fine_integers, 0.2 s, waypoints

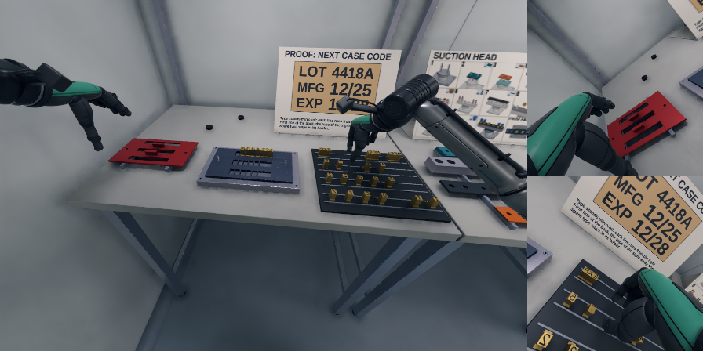R 619 -280 59, 2 0 -100, 99 -16 2, 15, tips 15 25 124, 15 69 125, 7 43 74, -10 40 66, -22 39 59. L 612 332 150, 24 -4 -97, -96 15 -24, 96, tips 15 12 123, 21 -106 124, 4 -106 125, -13 -107 122, -28 -104 102. Base. Camera 180 -4 373, 74 -4 -67, -5 -100 1
61920,-27962,5921,23803,20316,163,1546,1511,2529,12432,1504,6854,12550,670,4295,7379,-974,4050,6624,-2165,3920,5897,61242,33151,15035,-19343,22595,-2763,9600,1506,1199,12309,2110,-10567,12423,397,-10621,12529,-1254,-10689,12155,-2813,-10442,10219,0,0,0

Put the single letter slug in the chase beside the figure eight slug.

60733,-33081,5786,23793,20465,49,1535,1505,2480,12435,1497,6820,12547,665,4306,7401,-982,4061,6551,-2137,3924,5874,61235,33158,15046,-19341,22589,-2750,9600,1506,1198,12309,2110,-10567,12423,396,-10621,12529,-1255,-10689,12155,-2814,-10442,10219,-5,-6,0
